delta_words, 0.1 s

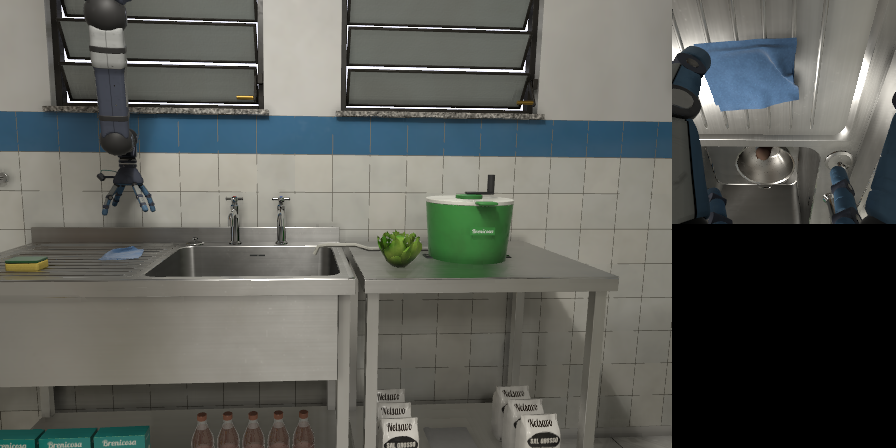R -730 183 1698, -1 100 0, 65 1 76, 150, tips 0 -86 147, 114 0 129, 0 86 147, -112 0 132. Base. Camera 1229, 0 13 99, 100 -1 0

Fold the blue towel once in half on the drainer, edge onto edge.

R up 14 away 8 cw 9t500501500i500500500m500500500r496500496
